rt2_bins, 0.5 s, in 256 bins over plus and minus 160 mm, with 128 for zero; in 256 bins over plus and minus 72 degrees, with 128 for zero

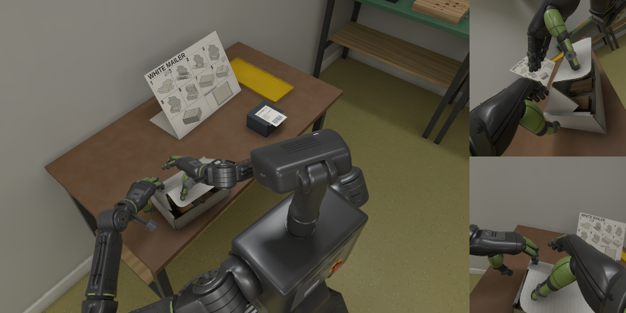R 459 75 1056, 34 39 -85, 94 -15 31, 96, tips 15 -12 123, 21 106 124, 4 106 126, -12 107 121, -28 104 102. L 487 138 991, 21 -37 -91, -46 78 -42, 61, tips 15 -9 124, 21 -87 126, 4 -84 125, -12 -85 122, -28 -87 109. Base. Camera -193 379 1984, 50 -42 -76, -65 -76 0

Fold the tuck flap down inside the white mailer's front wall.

0 129 128 120 128 128 128 1 128 128 128 128 128 128 128 128 128 128 128 128 128 128 128 124 156 117 126 127 109 77 128 131 128 128 124 128 128 124 128 128 124 128 128 126 128 128 128 128
